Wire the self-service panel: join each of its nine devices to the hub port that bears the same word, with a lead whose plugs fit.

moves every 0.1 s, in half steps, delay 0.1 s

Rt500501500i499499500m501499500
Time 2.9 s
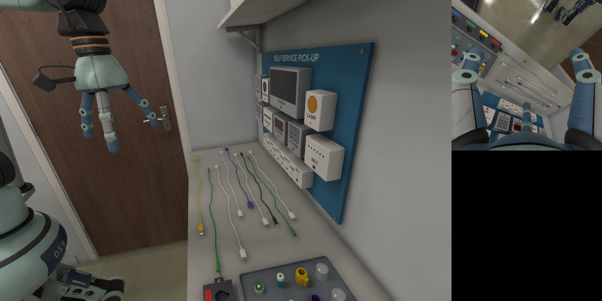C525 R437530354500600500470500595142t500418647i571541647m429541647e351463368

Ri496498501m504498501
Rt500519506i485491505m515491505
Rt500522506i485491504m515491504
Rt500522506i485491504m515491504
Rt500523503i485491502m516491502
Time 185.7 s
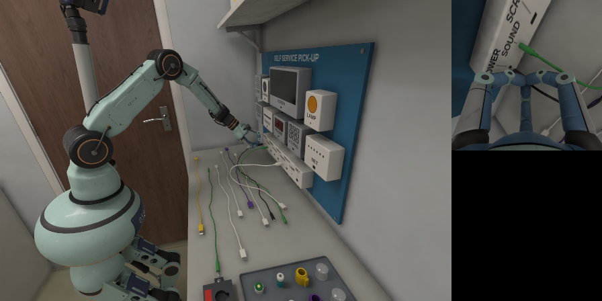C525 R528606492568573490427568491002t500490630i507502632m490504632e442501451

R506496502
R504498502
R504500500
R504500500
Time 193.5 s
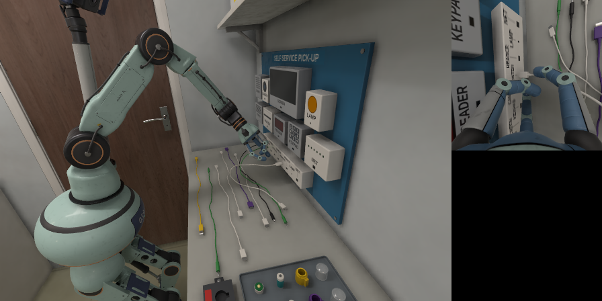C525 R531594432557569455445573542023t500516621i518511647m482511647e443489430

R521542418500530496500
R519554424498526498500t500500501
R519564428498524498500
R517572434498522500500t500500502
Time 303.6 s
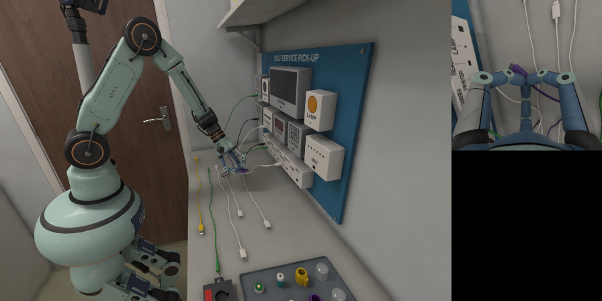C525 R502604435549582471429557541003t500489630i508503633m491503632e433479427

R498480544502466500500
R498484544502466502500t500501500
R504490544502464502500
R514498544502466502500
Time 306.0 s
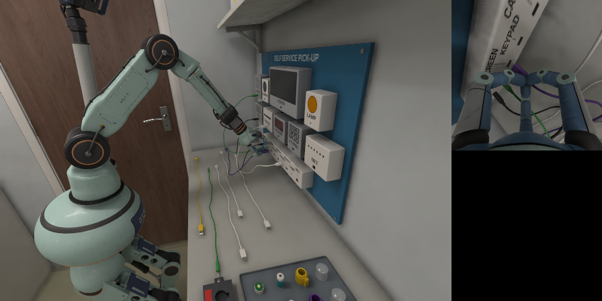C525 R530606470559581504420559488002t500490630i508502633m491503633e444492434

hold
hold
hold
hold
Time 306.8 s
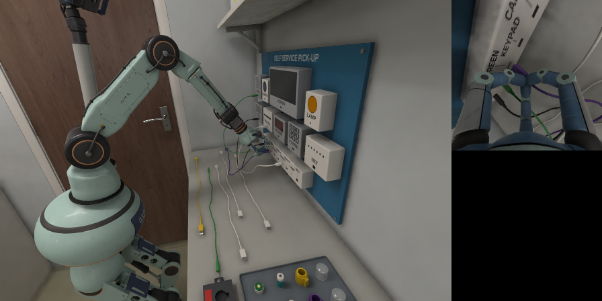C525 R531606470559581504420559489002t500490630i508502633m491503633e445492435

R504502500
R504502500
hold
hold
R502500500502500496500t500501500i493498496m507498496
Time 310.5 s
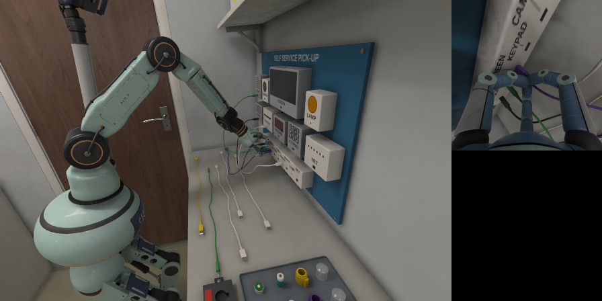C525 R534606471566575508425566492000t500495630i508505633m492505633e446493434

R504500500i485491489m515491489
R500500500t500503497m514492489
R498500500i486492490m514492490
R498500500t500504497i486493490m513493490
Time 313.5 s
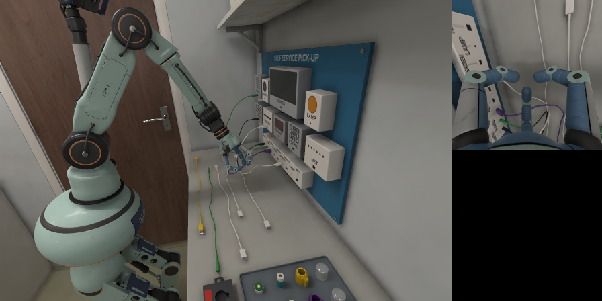C525 R505602427546586478432550554026t500479632i518511632m482510633e432476419

R478514448506536508500
R480516452506536506500
R482520456504534506500
R482526458502534508500
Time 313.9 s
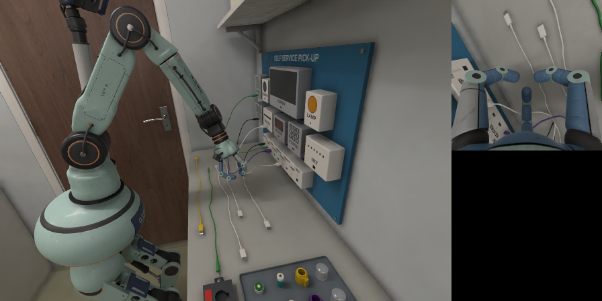C525 R500605416535589471448544573026t500479632i518511632m482510633e434477416

R486532462504534510500
R488540464504534510500
R490548466504534510500
R498556466504534508500
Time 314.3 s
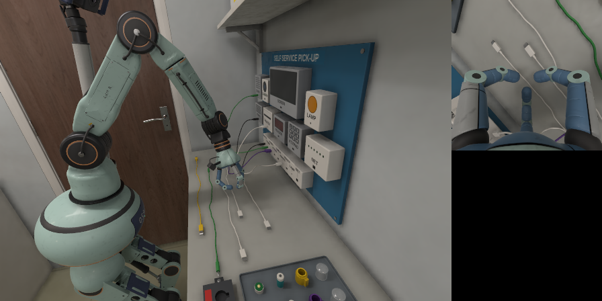C525 R496613407520592467466538586026t500479632i518511632m482510633e441482415

R504560470502532508500
R508556478502526508500
R510544484502518506500
R506524492502510502500
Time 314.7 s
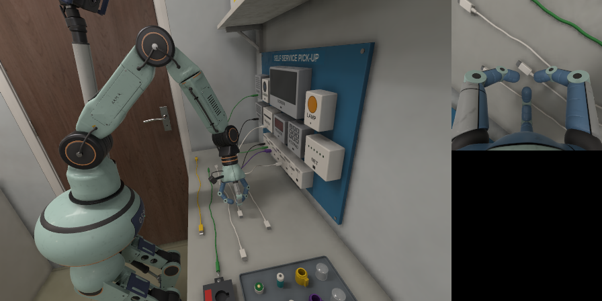C525 R497626401506594466483535592026t500479632i518511632m482510633e452492414

hold
hold
hold
R506510504498500500500
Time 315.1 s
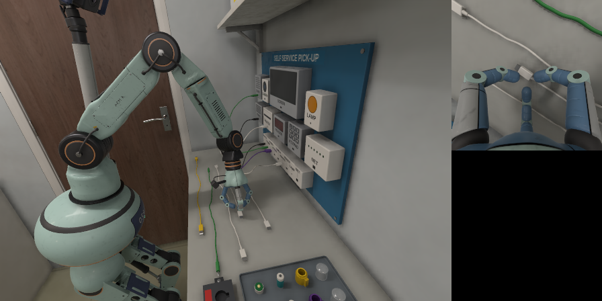C525 R497628400505594466486534593026t500479632i518511632m482510633e452493414

R508518506496500498500
R506518504
R502514502
R500510500
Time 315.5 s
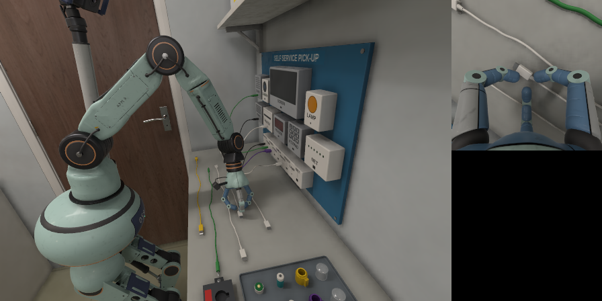C525 R498631401506593464486536592026t500479632i518511632m482510633e455496415

R500508500
hold
hold
hold
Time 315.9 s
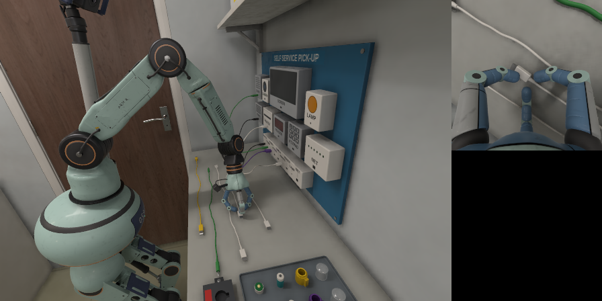C525 R498632401506593464486536592026t500479632i518510632m482510632e455497415

R498502502t500506500i496498500m504498500
R498504502
R498506500t500505500i496498500m504498500
R498506500t500504500i496498500m504498500
R498508500i496498500m504498500
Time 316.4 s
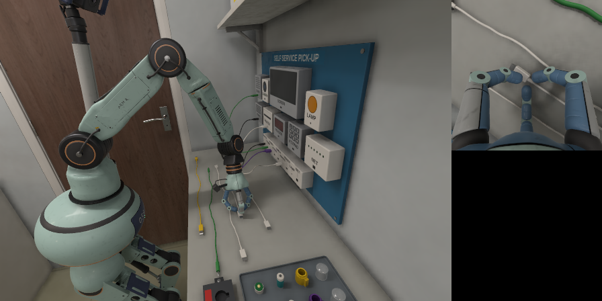C525 R498632401506593464486536592018t500484632i516508632m485508632e455497416

R498508500i496498500m504498500
Rt500503501i496498500m504498500
Ri496498500m504498500
Ri500501500m504497500
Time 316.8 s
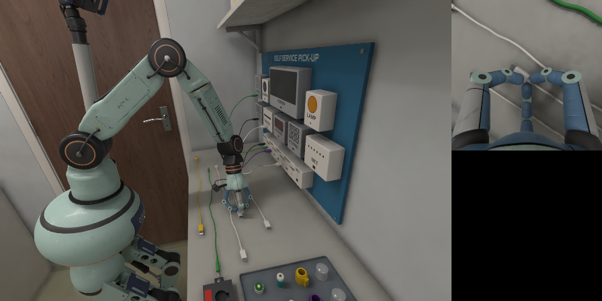C525 R498632402506593464486536592009t500487631i512506633m490506633e455497416

Rt500503501m500500499
Rm500500499
hold
Rt500502502
Rt500502502
Rt500497502i499500500
Rt500499501i496498498m504498498
Rm504497497
R500504500496500500500
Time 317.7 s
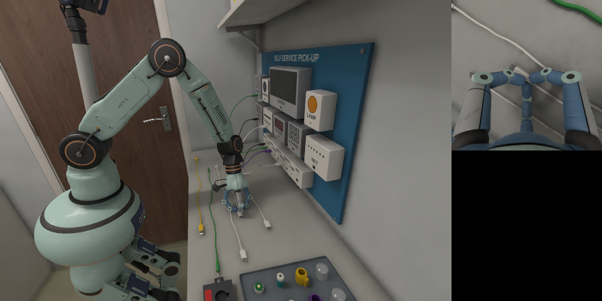C525 R498632402506593464486536592008t500489630i513506632m490505633e455497416

R500502500492500500500
R500498502488500498500
R498496502482500498500i496499498
R498492502478502498500t500501499m503499498
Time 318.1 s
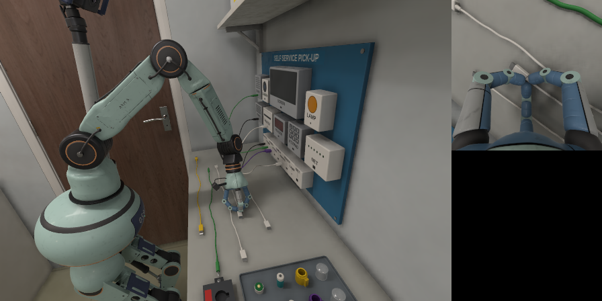C525 R497632402506590456486544589006t500489631i511505632m492504631e455498419

R500488504474502496500t500501500m503499499
R502484504474500494500t500501500
R500482504478500496500i497499498
R500482502484500498500
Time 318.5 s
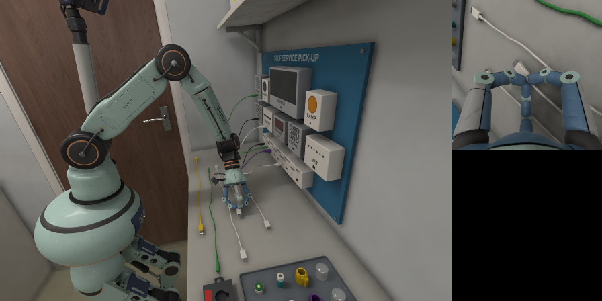C525 R498628402509580441489560579004t500490631i511505632m492503632e455500425

R500484500
R500490500496500500500
hold
hold
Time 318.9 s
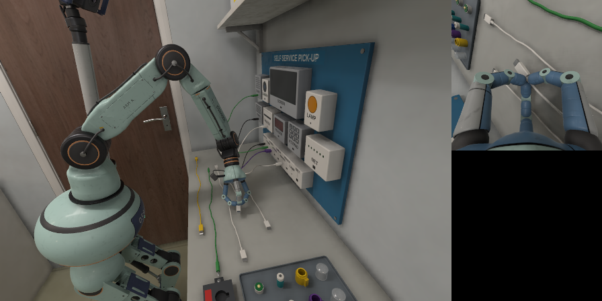C525 R498626402509577437489563577004t500490631i511505632m492503632e455500426

hold
hold
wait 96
R504494500500492498500
R508484502500486496500t500501499i496499498m504499498
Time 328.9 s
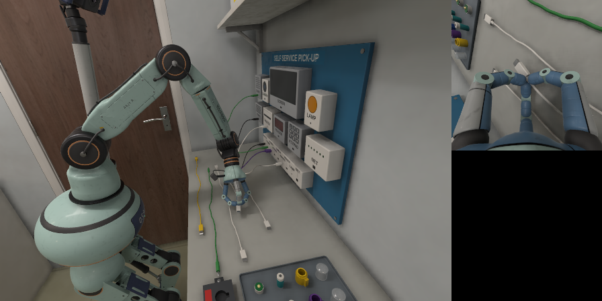C525 R498625402511577438488563576004t500490631i511505632m492503632e454499426

R510476506500478496500
R514472510502470494500t500502499
R512470514502468494500i496499498
R510470516502468494500t500501500
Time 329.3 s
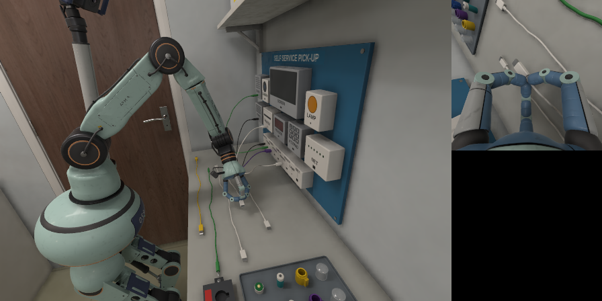C525 R501619404526577442475563573003t500491630i510505631m492503632e449493425

R506472518502468496500
R504474520502468498500m504499497
R500474524504468498500t500501500
R494476526504468498500
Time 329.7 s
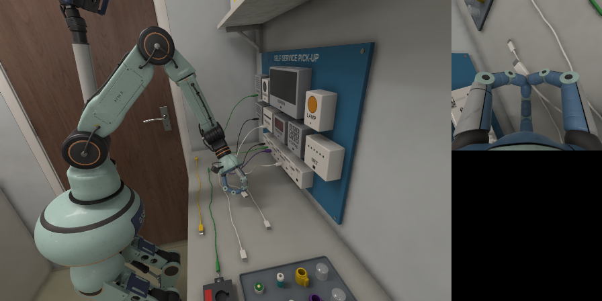C525 R502613409541578452459563567003t500491631i510505631m492503632e443486423

R490478526502468498500
R488480526502470500500i496498498
R488484522504474502500
R490490516502482502500
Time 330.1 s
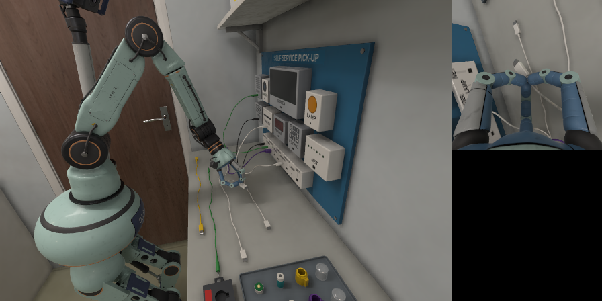C525 R500609415551578464445561557003t500491631i510505632m492503632e437480422

R494494508502490500500m505499498
hold
R500500500500500500500
Ri495499498
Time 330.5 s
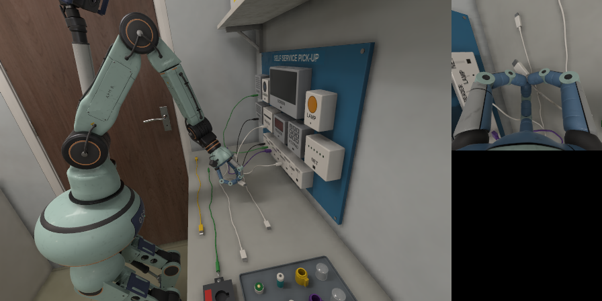C525 R499608416552579467443561555002t500491631i510504632m493503632e436479421

hold
Rt500502500
R500500502t500502499i495498497
R500500504m505498496 B500498500
